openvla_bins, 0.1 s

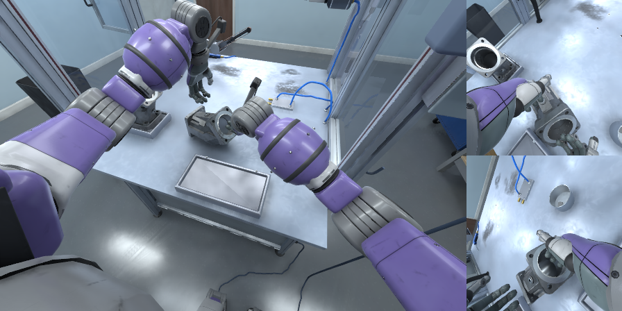R -34 -135 593, -73 -33 60, 54 26 80, 0, tips 65 96 80, 23 80 105, 5 84 111, -13 78 106. L -62 -185 586, 46 72 52, 64 14 -75, 0, tips 64 -96 79, 23 -80 104, 5 -84 111, -13 -78 106. Camera 530, 0 -64 -77

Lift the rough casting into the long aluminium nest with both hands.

128 128 128 128 128 128 0 128 128 128 128 128 128 128 128 128 128 128 128 120 124 132 129 136 126 0 128 128 128 128 128 128 128 128 128 128 128 128
